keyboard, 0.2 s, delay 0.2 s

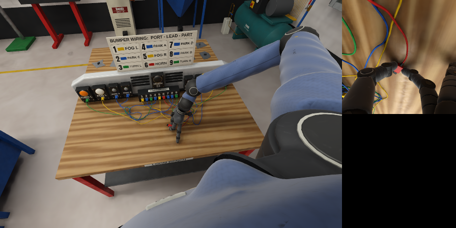R 8 870 566, -28 96 8, 11 11 -99, 64, tips 0 -15 177, 15 125 157, -15 17 179. Base. Head -30 53. Camera 1752, 0 80 60, 100 0 0

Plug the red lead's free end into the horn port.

> x16 thumb 0 -5 3 middle 0 -7 -2
